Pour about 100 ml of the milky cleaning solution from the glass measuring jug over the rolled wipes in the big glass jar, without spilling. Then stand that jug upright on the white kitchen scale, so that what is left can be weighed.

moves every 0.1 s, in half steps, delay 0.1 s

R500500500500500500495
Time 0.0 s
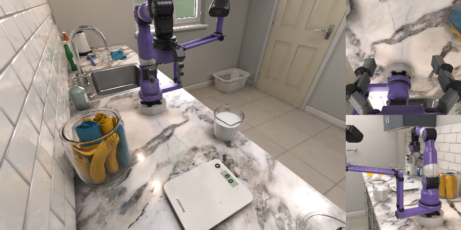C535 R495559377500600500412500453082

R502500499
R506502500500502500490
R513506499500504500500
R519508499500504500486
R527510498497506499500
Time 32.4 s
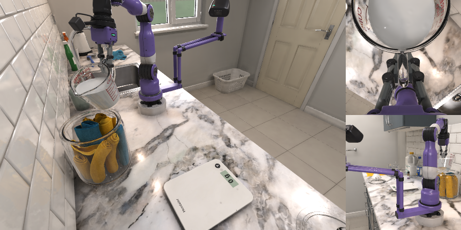C535 R448546380491596475405500532007

R499494496502500499500
R499494498504500499500
R499496496504500499500
R500496496504500499500
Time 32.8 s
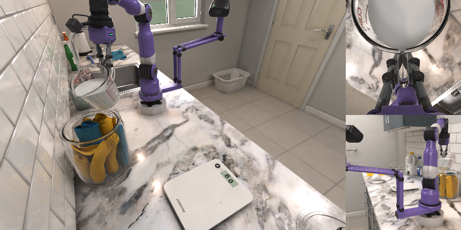C535 R448546379493598480405500532007

R500494496504500499500
R499492498504500499500
R499490498502500499500
R499490498502500499500
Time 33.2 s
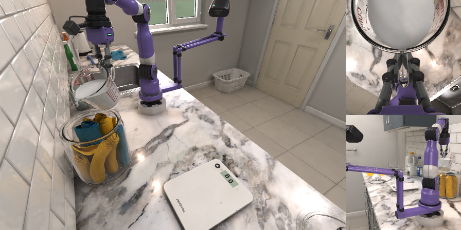C535 R448546378495599486405500532007

R499490498502500499500
R499492498502500499500
R499492498502500499500
R499492498502500499500
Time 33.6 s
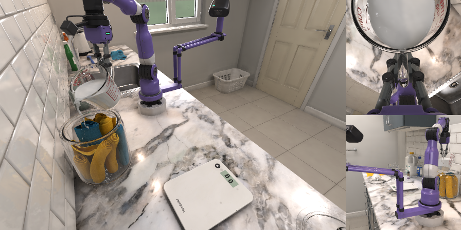C535 R448545378497599489405500532007

R499490498502500499500
hold
R499492498501500502500
R499492498503500501500
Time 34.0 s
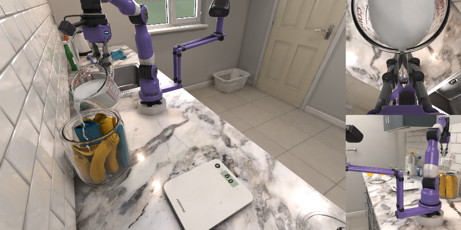C535 R448544378497600493405500532007

hold
R501494497497500499500
hold
R500494500500500500500
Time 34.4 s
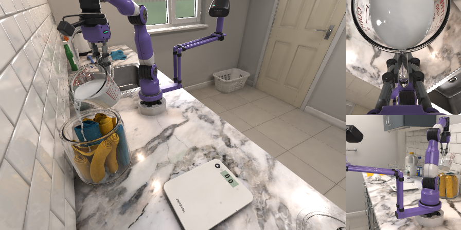C535 R448544377498600494405500532007

hold
hold
hold
hold
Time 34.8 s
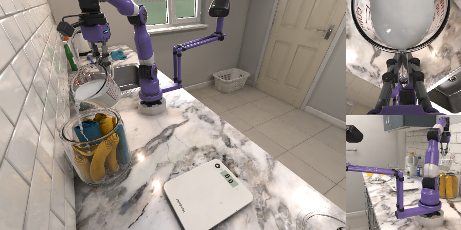C535 R448544377498600495405500532007

hold
hold
hold
hold
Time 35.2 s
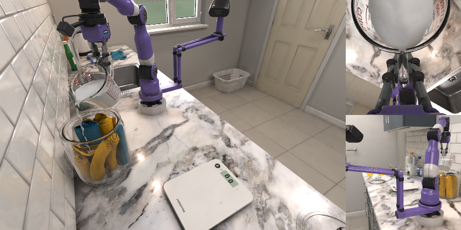C535 R448544377498600495405500532007

hold
hold
hold
hold
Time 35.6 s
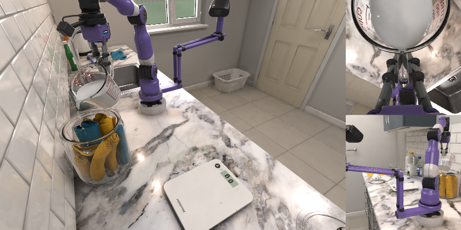C535 R448544377498600495405500532007

hold
hold
hold
hold
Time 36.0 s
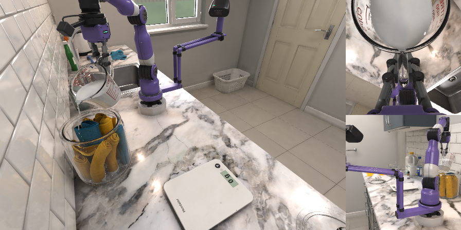C535 R448544377498600495405500532007

hold
hold
hold
hold
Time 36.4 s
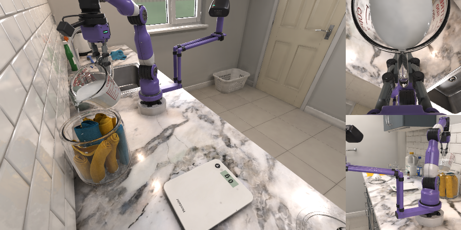C535 R448544377498600495405500532007

hold
hold
hold
hold
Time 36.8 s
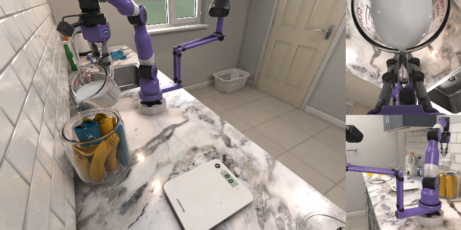C535 R448544377498600495405500532007

hold
hold
hold
hold
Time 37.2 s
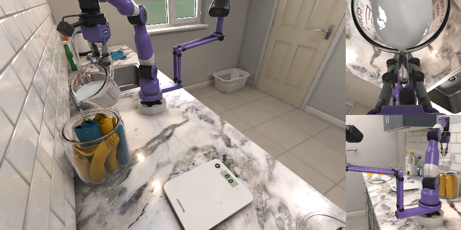C535 R448544377498600495405500532007

hold
hold
hold
hold
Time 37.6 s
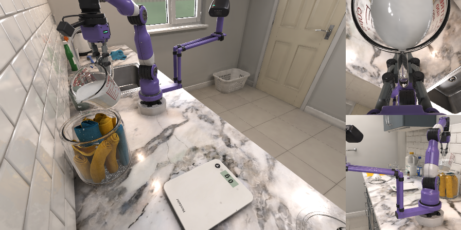C535 R448544377498600495405500532007

hold
hold
hold
hold
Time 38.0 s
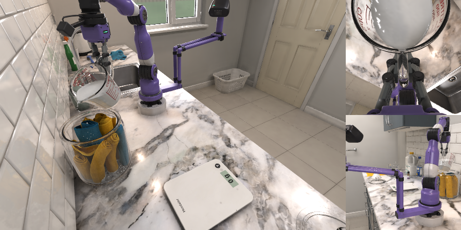C535 R448544377498600495405500532007

hold
hold
hold
hold
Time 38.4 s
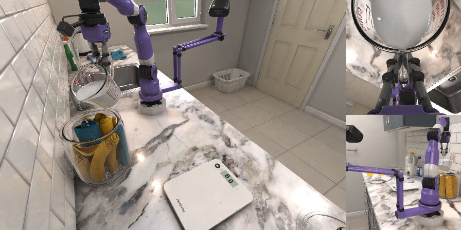C535 R448544377498600495405500532007

hold
hold
hold
hold
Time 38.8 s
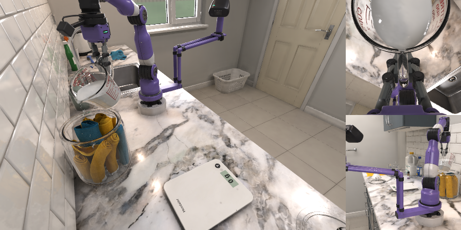C535 R448544377498600495405500532007

hold
hold
hold
hold
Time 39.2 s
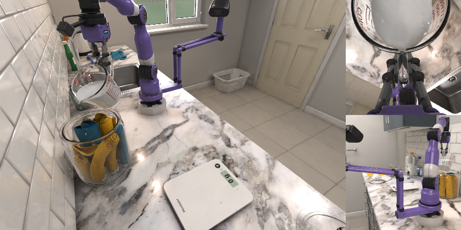C535 R448544377498600495405500532007

hold
hold
hold
hold
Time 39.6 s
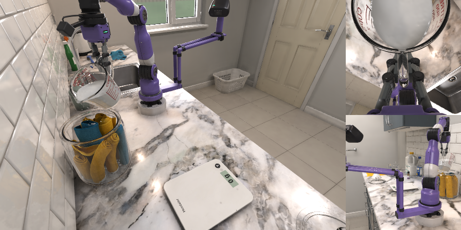C535 R448544377498600495405500532007

hold
hold
hold
hold
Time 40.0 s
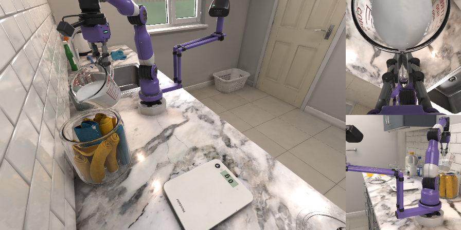C535 R448544377498600495405500532007

hold
hold
hold
hold
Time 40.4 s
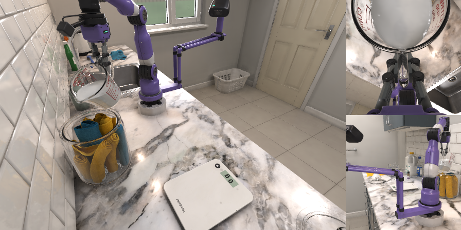C535 R448544377498600495405500532007

hold
hold
hold
hold
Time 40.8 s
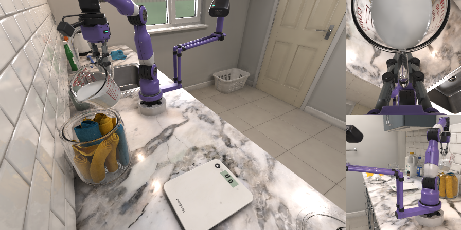C535 R448544377498600495405500532007

hold
hold
hold
hold
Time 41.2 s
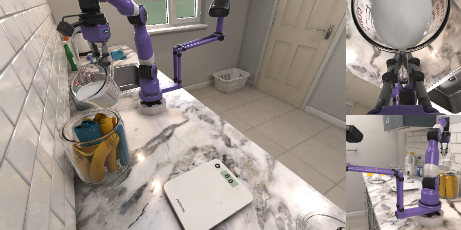C535 R448544377498600495405500532007

hold
R500496500496500501500
R501496502494500502500
R501498504491500504500
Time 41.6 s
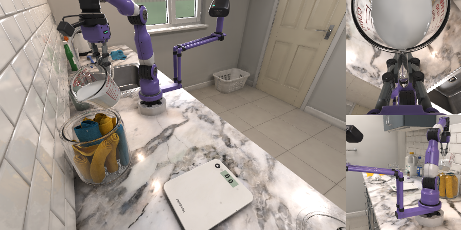C535 R448544377498600494405500532007

R501500504487500505500
R502502506484500504500
R502504506483500505500
R501502504481500507500
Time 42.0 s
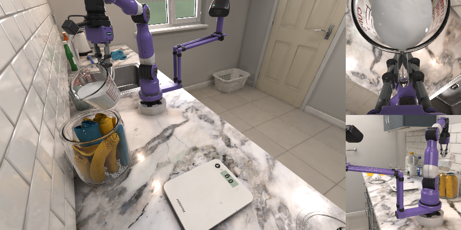C535 R448546378495599485405500532007

R500502504481500507500
R501502502479500506500
R501502502480500508500
R501504502480500508500
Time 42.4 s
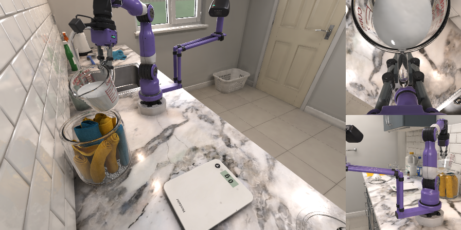C535 R448548379490595471405500532007

R500504500479500506500
R500504500479500506500
R500504500481500507500
R500504500481500507500
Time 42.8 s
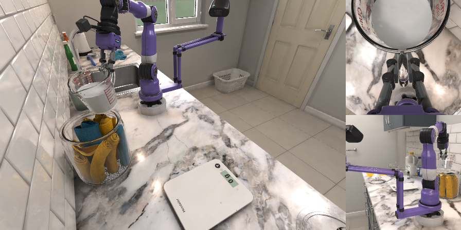C535 R448550379485589457405500532007

R500504500483500505500
R500504500484500504500
R499502498487500505500
R499500498489500504500
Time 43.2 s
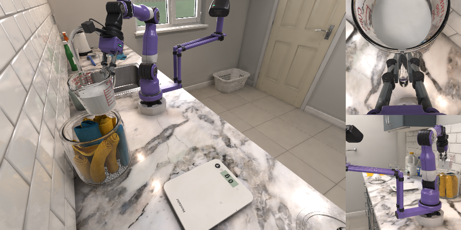C535 R448552378482584448405500533007

R500498500491500504500
hold
hold
hold
